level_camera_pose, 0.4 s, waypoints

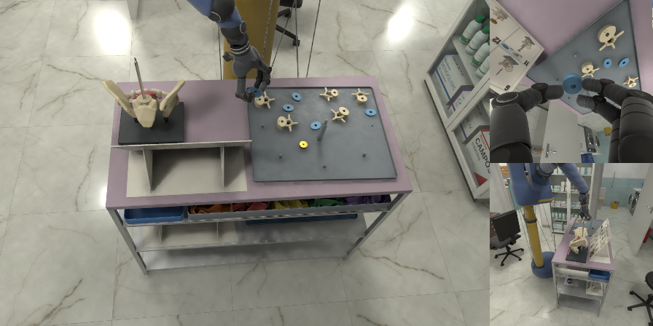R 108 1074 913, 34 93 -16, 57 -7 82, 24, tips 0 -24 158, 15 26 161, -15 20 158. Base. Camera 2159, 5 86 51, 100 -6 0
R527768478534593484557493582024t500500500i500500500m500500500 B500500500

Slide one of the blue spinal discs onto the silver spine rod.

R495748474537592492540491591009t500505498i500493497m500501500
